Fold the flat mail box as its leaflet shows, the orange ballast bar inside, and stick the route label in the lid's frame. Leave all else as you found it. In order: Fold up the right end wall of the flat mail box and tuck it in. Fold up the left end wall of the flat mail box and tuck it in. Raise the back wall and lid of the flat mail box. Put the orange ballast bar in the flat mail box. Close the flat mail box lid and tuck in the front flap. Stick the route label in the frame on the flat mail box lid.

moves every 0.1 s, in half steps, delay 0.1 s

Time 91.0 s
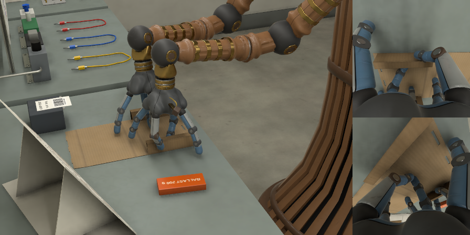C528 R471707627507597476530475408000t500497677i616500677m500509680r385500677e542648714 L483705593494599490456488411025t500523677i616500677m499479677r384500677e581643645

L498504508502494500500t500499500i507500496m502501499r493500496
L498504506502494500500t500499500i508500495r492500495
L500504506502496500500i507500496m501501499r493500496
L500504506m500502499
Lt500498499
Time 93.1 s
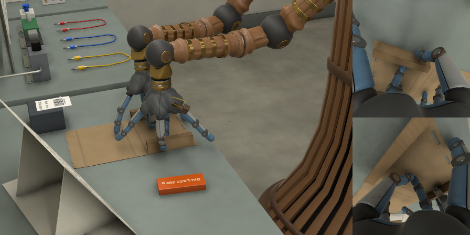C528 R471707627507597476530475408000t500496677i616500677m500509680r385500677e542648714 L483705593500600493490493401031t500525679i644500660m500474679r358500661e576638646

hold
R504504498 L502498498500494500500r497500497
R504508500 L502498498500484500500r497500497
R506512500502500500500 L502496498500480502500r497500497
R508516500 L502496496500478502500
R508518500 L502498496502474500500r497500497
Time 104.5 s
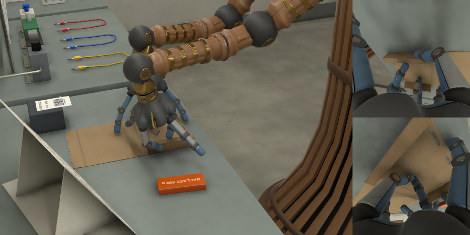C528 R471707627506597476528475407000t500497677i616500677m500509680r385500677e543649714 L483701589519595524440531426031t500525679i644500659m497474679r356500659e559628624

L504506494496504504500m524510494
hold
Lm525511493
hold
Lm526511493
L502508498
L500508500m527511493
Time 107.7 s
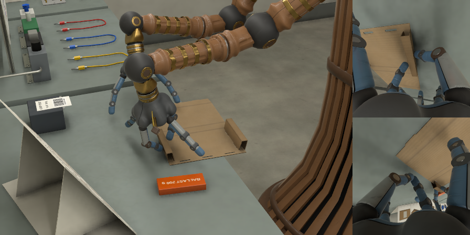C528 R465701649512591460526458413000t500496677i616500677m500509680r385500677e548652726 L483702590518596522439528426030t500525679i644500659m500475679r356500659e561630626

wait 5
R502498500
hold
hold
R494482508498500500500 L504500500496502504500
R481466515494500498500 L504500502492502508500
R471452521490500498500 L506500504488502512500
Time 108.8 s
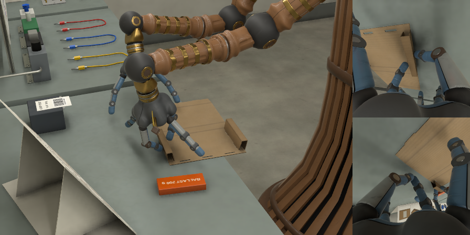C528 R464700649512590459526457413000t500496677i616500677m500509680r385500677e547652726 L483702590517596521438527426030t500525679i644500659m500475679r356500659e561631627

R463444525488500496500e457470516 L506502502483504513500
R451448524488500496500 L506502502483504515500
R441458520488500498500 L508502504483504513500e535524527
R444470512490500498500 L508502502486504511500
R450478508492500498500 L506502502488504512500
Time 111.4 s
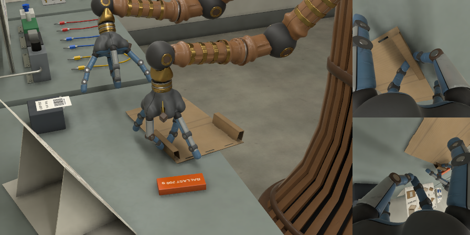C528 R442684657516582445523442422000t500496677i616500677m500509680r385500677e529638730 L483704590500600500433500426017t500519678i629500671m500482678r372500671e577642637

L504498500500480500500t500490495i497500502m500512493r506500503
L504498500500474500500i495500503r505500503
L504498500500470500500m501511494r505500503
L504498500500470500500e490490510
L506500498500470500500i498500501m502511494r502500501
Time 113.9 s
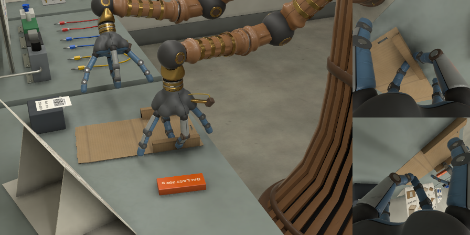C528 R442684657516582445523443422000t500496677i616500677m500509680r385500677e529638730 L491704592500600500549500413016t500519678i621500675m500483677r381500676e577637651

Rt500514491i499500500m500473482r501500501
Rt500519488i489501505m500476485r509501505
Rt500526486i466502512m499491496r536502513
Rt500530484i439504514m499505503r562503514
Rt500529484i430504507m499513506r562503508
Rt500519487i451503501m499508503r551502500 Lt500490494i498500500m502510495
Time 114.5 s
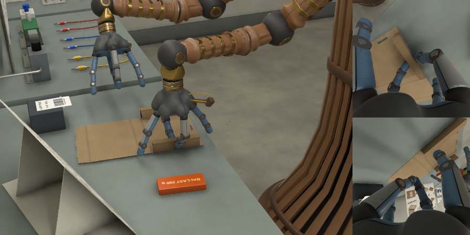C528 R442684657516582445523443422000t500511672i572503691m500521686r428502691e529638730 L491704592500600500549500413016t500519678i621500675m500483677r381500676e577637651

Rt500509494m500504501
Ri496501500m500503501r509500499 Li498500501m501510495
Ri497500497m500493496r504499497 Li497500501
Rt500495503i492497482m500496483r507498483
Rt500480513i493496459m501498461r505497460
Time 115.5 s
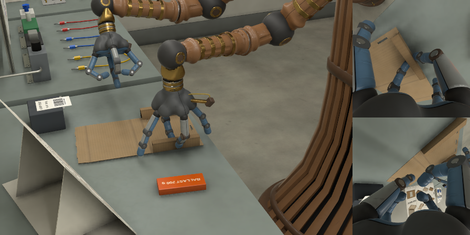C528 R442684657516582445523442422013t500501678i531500635m500533634r468500634e529638730 L491704592500600500549500413016t500518677i616500677m500482677r381500676e577637651

R502500498i502500497
R506514494496498498500 L500498498498498500500
R511530486492498498500 L496498498498494500500
R513546480488498496500 L494498498500490500500
R513556478486498495500 L494498496502490500500
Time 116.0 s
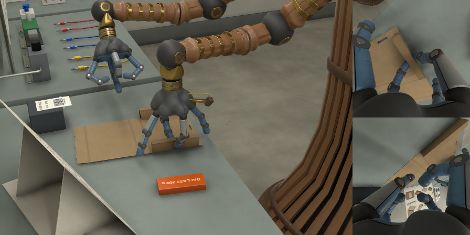C528 R443689655518579442523439424014t500500679i534500632m500534632r466500632e529638729 L490703592500600500552500414016t500518677i616500677m500482677r381500676e577637651

R511558478484498495500 L496500494506494502500
R511556478484498495500 L502502494512498502500
R509548478488498498500 L506500492520500505500
R507540480490498500500 L504500490524500509500e475486481
R505530486492498500500 L504498490524500509500e473484481
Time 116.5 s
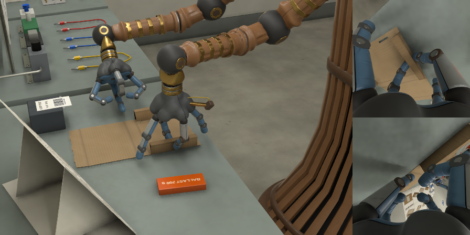C528 R445704648524569432522428434014t500500679i534500632m500534632r466500632e529638724 L490704590497599511555511417016t500517677i616500677m500482678r381500676e574635649

R502520490496500500500 L504498492520500505500
R502508494 L504498494512500502500t500493496m502513493
hold
R504498502500500500500
hold
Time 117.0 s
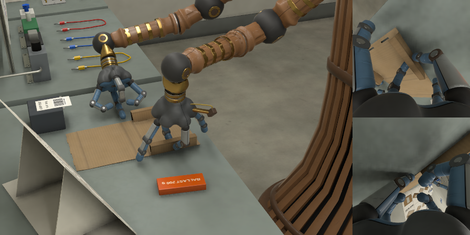C528 R445708647524567430522426437014t500500679i534500632m500534632r466500632e527636722 L490704590493597523554523419016t500516676i616500677m499481678r381500676e570633646

hold
R502496498 L502502498
L504504498502500502500t500494497m502514492
L504504496504500502500
L504502494506500502500
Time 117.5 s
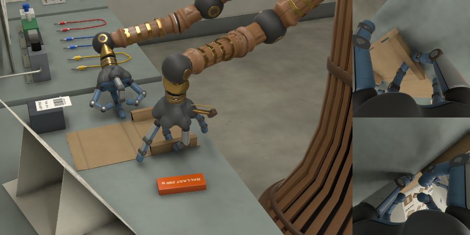C528 R445708647525567430522426437014t500500679i534500632m500534632r466500632e526635722 L490704590493597524554524419016t500516676i616500677m499481678r381500676e570633646

L504500494508500502500
L504498494510500502500
L504500494508500502500
L504500496506500502500
hold
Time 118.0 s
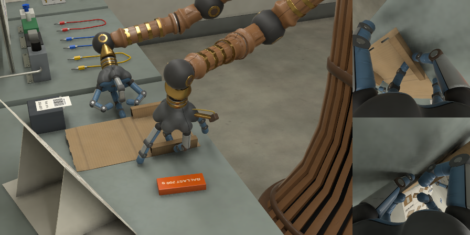C528 R445708647525567430522426437014t500500679i534500632m500534632r466500632e526635722 L490705589491595530553530421016t500516676i616500677m499481678r381500676e568633643

hold
R499498480500496500500 L502500498502500502500
R495500462500494500500 L502500496504500502500t500494498m503515492
R502500460
R509498468502498500500
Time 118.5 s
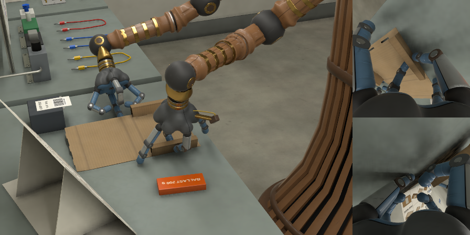C528 R444708642527567430524425438014t500500679i534500632m500534632r466500632e522631718 L490705588490594533553533422016t500516677i616500677m500481678r381500676e568633642

R511498476 L504498498502500500500
R513498478 Lm501515492
R513498480
R509498486t500498501
R506496492 Lt500493496m500516491
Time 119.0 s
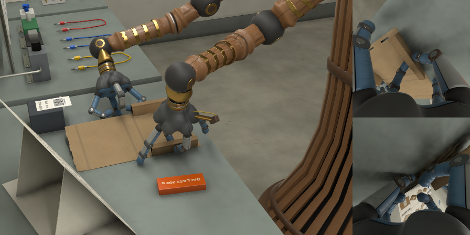C528 R446709635527567431524426437013t500501678i534500632m500534632r466500632e523631715 L490704588491594533553533422015t500517677i616500677m501482678r381500676e567633642

hold
Rt500498501
R504498500
Rt500498501 Lt500495498m500512494
Lt500498499m500504498
Rt500497501 Lt500501500m500499500
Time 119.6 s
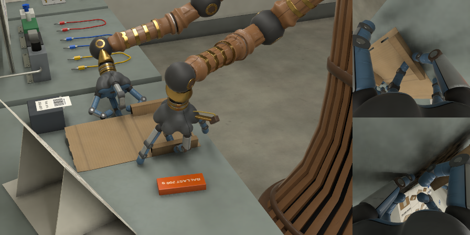C528 R446708635527567431524426437014t500501678i534500632m500534632r466500632e523631714 L490705588491594533553533422015t500517677i616500677m500482678r381500676e568633642

Lt500501500
Lt500502500m500499499
Rt500498501 Lt500503500m500498499
Rt500499501 Lt500507500i506500497m500494499r495500497
Lt500512501i517500491m500489500r485500491
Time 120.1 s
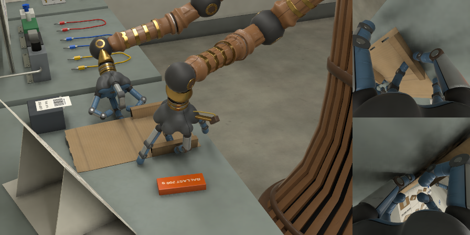C528 R446708635527567431524426437014t500500678i534500632m500534632r466500632e523631714 L490705588491594534553533422022t500520677i616500677m500478678r381500676e567633642

Lt500512501i520500488m500489501r480500487
Rt500497502 Lt500508501i519500487r484500489
Li514500490r488500490
Li510500493r492500494
Lt500502501
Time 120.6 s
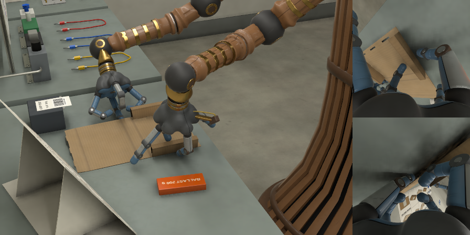C528 R446708635527567431524426437014t500501679i534500632m500534632r466500632e523631714 L490704588491594534553533422046t500533678i642500660m500467679r359500661e567633642

Lr497500498
L502498500498498502500i500500499r499500499
L502488502492496502500t500502501
Rt500496502 L504476504484496499500i502500498
L502462508476492497500r497500497e515498537
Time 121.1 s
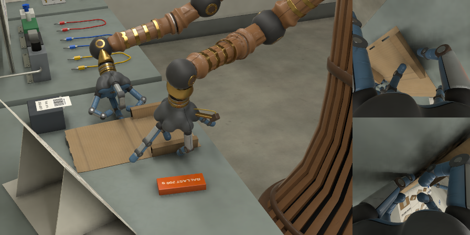C528 R446708635527567431524426437014t500501678i534500632m500534632r466500632e523631714 L490703588489595529554530422048t500534679i642500661m500467679r356500660e569633643

L500452510472488497500t500499500e514492543
L497442516474486491500e507484538
L497440524479480485500e495478532
L494460542486474487500e495476534
L496484556492470492500e503478538
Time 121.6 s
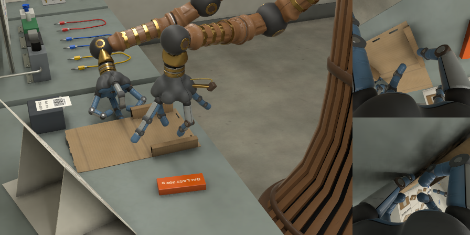C528 R446708635527567431524426437014t500500679i534500632m500534632r466500632e523631714 L489689592494600506567508427047t500533679i644500659m500467679r357500660e572631655

L496496564494470494500e507480538
Rt500496502 L496498564496470494500e507482536
L498498558498472496500e503482530
L500498550498476496500
L501500538498482496500
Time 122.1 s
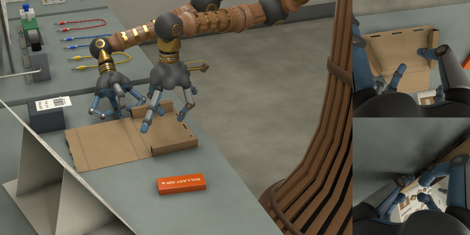C528 R446708635527567431524426437014t500500678i534500632m500534632r466500632e523631714 L488688609499600501586502449047t500533679i644500659m500467679r357500660e575626666

L499500526498488498500
L500498510
L502498502
Rt500495503 L504498500502500500500
hold
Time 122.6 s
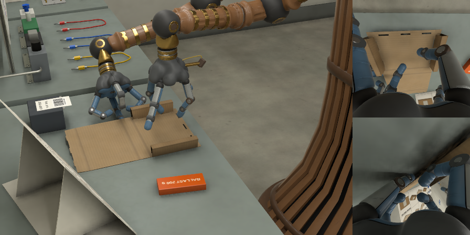C528 R446708635527567431524426437014t500500679i534500632m500534632r466500632e523631714 L488689614500600499589500455047t500533679i644500659m500467679r357500660e577625669

L502498498t500501500m500499500
Rt500494503 Lt500511504i497500502m500489504r501500501
Lt500536507i486500510m500464507r513500509
Lt500554505i477500515m500445504r524500515
Lt500556497i475500513m500441497r529500516
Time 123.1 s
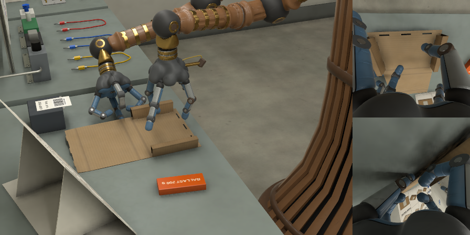C528 R446708635527567431524426437014t500500679i534500632m500534632r466500632e523631714 L488689614500600500589500455095t500559686i632500669m500444685r365500666e577624669

Lt500538493i484500506m500457493r521500510
Rt500495502 Lt500522494
Lt500511496i498500499r504500501
Rt500494502 Lt500505498
Rt500495502
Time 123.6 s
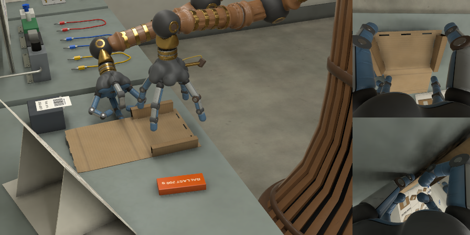C528 R446708635527567431524426437014t500500679i534500632m500534632r466500632e523631714 L488689614500600500589500455196t500610679i610500679m500392679r390500679e577624669

Lt500498500
Rt500496502 L502500498t500496501i497500501m500501500r502500500
L502506500t500491500i492500500m500507499r507500500
Rt500497502 L502514504t500488500i487500500m500511500r512500500
R502498496500496502500 L500522508500498500500t500489500i489500500m500511500r512500500
R500496492500492502500 L500528508t500492500i489500500m500511500r511500500
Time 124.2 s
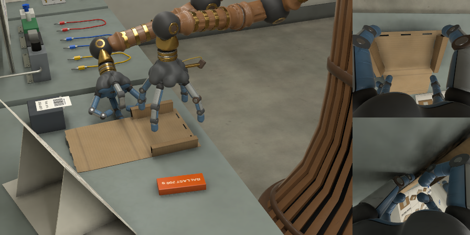C528 R446708635527567431524426437014t500500678i534500632m500534632r466500632e523631714 L488690614500600500589500455184t500602679i601500679m500398679r398500679e577625669

R500496492500494500500t500496502 L500530508t500495500i488500500m500511500r511500500
R504496494 L500532510t500495500i488500500m500511500r511500500
L500528510500498502500t500494500i495500500m500509500r509500500e498500498
L502524508t500492500i495500500m500504500r504500500
L502522506t500492500i497500500m500503500r503500500
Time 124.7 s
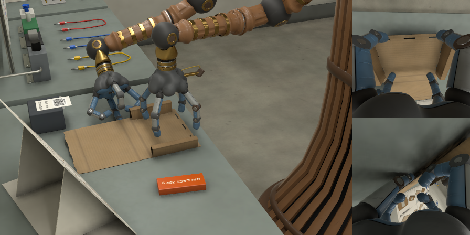C528 R445708634530567432527426439016t500499679i534500632m500534632r466500632e519626711 L487699617500600500590500457156t500590679i585500679m500415679r415500679e578627669

Rt500498501 L502524500500500500500t500499500i491500500m500508500r508500500
Rt500499501 L502522498i499500500m500501500r501500500
L502520498t500498500m499500500r499500500
L504522498m500498500
L504524498
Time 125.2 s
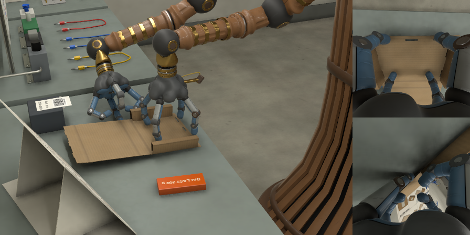C528 R446708634529567432527426439016t500499679i534500632m500534632r466500632e519626711 L486705618499600500590501457146t500585679i580500679m500420679r421500679e579629667

R504494498502498504500 L504520498r497500500
R502486496504496510500t500500501 Lm500497501
R504480498505498516500 Lr496499500
R506474498503500522500 L504514498
R510472500497498526500t500504498 Li501500500m500496501
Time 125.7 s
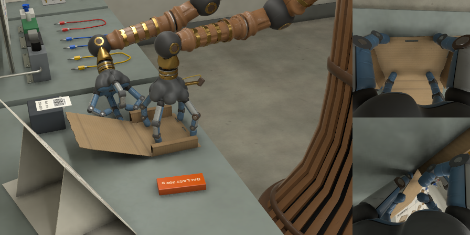C528 R446706634526571434533429437021t500494682i534500632m500534632r466500632e523631714 L486706618498600500590502457143t500582679i581500679m500420678r420501678e580630667

R514470503491496530500 Lr495499501
R518472505487498532500t500512494e561554538 Lm500495501
R522476507487500532500t500515493
R524480507487498532500 Lr496498501
R526486505489496530500t500517491 Lm500496501
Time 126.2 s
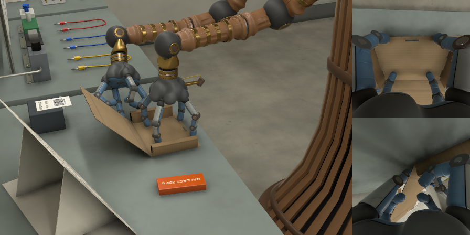C528 R448701635506571430553438442028t500486685i534500632m500534632r466500632e541648724 L486706618498600500590502457144t500582679i582500679m500419679r418500679e580630667

R524492503491496526500t500517491
R520494503491498520500t500518490 Lm499498500r497499500
R514496503494500512500t500515492 Li499497501m499499500
Rt500514492 Li498497501m498500500r498499500
Rt500512493
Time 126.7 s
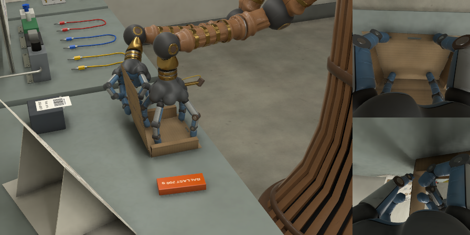C528 R452699636492565424567447448013t500501678i534500632m500534632r466500632e555657727 L486707618499600500590501457147t500582679i583502678m501416679r417500679e579629667

Rt500509495 Li498496501m498501500
Rt500506496
Rt500506496 Li497496501m498502499r499500500
R502500496502500494500 Li497495501m499503499
R496500496504500488500t500504498
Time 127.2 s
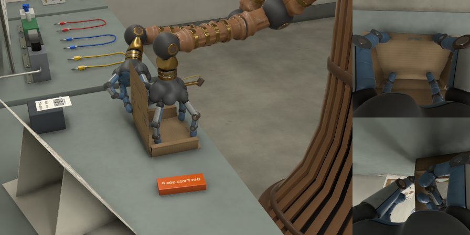C528 R452698636492564424567447448007t500507675i534500632m500534632r466500632e556657727 L486707618500600500590500456146t500582679i583501679m500416679r417500679e579629667

R490500494507498484500t500503498 Lr500500499
R488502492507498482500t500501499
R492500496505500486500t500494503 Li496495501m501500501r501501500
R498498498t500490506
Li496496500
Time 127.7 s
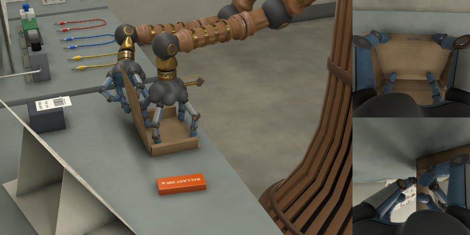C528 R450699635501568427559441446006t500509674i534500632m500534632r466500632e546651725 L486707618500600501590500456144t500582679i583500679m499419678r417499678e579629666

R502498500502500500500t500495503 Lm501499500
Rt500498501 Li496497500r502501501
R500498500
R495496518
R488494544 Lm501499500r503501501
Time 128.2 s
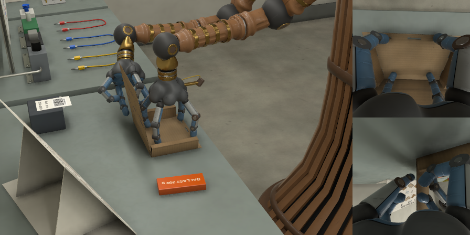C528 R450699635501569427559441445014t500500679i534500632m500534632r466500632e546651725 L486707618500600500590500457144t500582679i582499679m500419679r417500678e579629666

R478480563502502498500 L504486498498500500500i496498500
R469466573506506496500 L506460498500504500500i496499501e494488510
R468454559514512493500 L517432483500504500500i500502500r501500500e492482512
R471448533520518489500 L532422461i502503500r499500500e492486506
R473442513524522489500 L539438433500494500500i503502500e484494489
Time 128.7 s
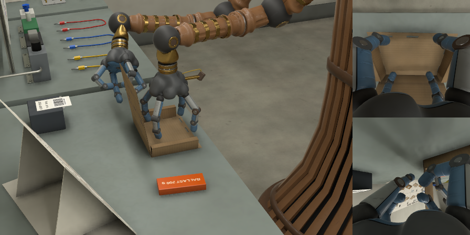C528 R443693651500572431554442439015t500500679i534500632m500534632r466500632e543649730 L488699616500600500589500455145t500582679i579498679m501418679r419500679e579628669

R476444505527522487500 L538462409500486498500m499500500e475498473
R478438495527518487500 L532482397500478498500e465498461
R485432483529514487500 L526490393500474498500e462496456
R491422468532508489500 L526492395500472500500e460494452
R498412454534504489500 L526490395500472500500e460492448
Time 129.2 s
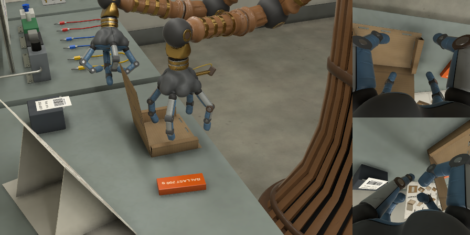C528 R436677653498587451534454418015t500500679i534500632m500534632r466500632e530640728 L496689593500600500595500468145t500582679i581500679m500418679r419500679e573627663

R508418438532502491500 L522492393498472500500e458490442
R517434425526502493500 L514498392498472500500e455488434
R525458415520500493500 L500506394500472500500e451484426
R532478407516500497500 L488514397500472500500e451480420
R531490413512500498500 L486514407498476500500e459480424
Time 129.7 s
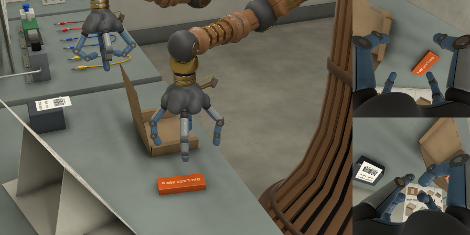C528 R438659636505597475528475407015t500500679i534500632m500534632r466500632e515621712 L499688563501600501600499495145t500582679i581500679m500418679r419500679e562624646

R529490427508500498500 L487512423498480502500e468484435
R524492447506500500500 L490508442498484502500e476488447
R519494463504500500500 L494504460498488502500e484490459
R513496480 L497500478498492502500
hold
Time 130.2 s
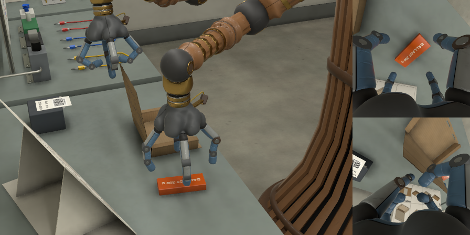C528 R445657618506599484528483405015t500500679i534500632m500534632r466500632e514615699 L496692543501600501599499514145t500582679i581500679m500418679r419500679e553620630

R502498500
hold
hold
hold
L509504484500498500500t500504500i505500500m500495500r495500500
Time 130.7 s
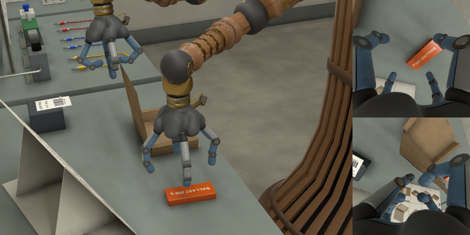C528 R445657617506598484528483406015t500500679i534500632m500534632r466500632e514614698 L496692542501600500599499515145t500582679i581500679m500418679r419500679e553619630

L517512467500496500500
L526524455500494502500t500504500
L528534453500492502500
L521542467
L511544484e503508476
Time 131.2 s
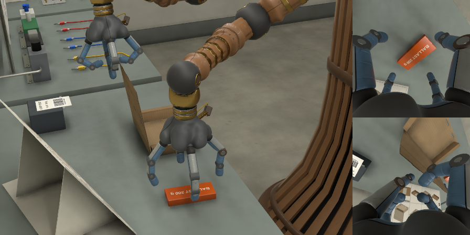C528 R445657617506598484528483406015t500500679i534500632m500534632r466500632e514614698 L500697533500600500598500520154t500587679i586500679m500414679r414500679e554622623

L504536498
L502524502
L502514502
hold
hold
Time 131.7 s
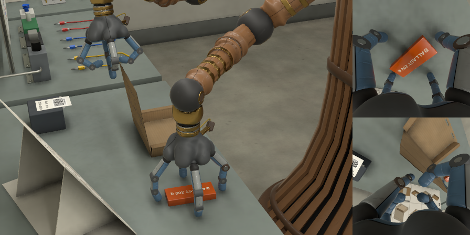C528 R445657617506598484528483406015t500500679i534500632m500534632r466500632e514614698 L501706531500600500598500520154t500587679i586500679m500414679r414500679e555624620

hold
Lt500492500i496500500m500505500r504500500
hold
Lm500505500
Lt500499500i496500500m500505500r504500500
Li496500500m500505500r504500500
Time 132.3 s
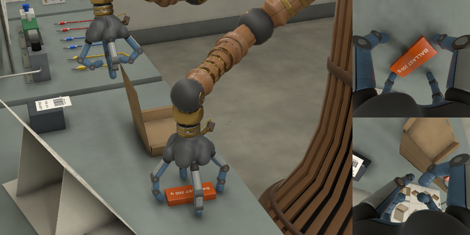C528 R445657617506598484528483406015t500500679i534500632m500534632r466500632e514614698 L501707531500600500598500520142t500579679i583500679m500418679r417500679e555624621

Li496500500m500505500r504500500
Lt500498500i496500500m500505500r504500500
Lt500497500i496500500m500505500r504500500
Lt500497500i496500500m500505500r504500500
Lt500497500i496500500m501500500r504500500
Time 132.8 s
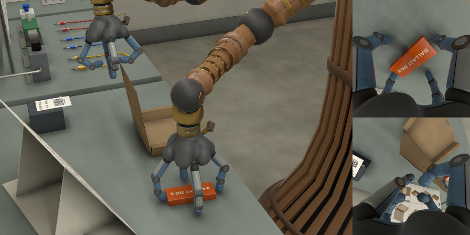C528 R445657617506598484528483406015t500500679i534500632m500534632r466500632e514614698 L501707531500600500598500520134t500578679i577500679m500425679r423500679e555624621

Lt500497500i496500500m500499500r504500500
Lt500496500i495500500r505500500
Lt500496500i495500500r505500500
Lt500500499i495500500r505500500
Lt500501500i495500500r505500500
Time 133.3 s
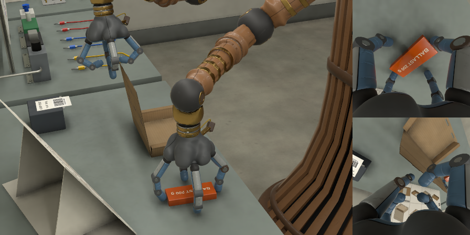C528 R445657617506598484528483406015t500500679i534500632m500534632r466500632e514614698 L501707531500600500598500520129t500574679i571500679m500425679r430500679e555624621

Li495500500r505500500
Li495500500r505500500
Li495500500r505500500
Li495500500r505500500
Li495500500r505500500
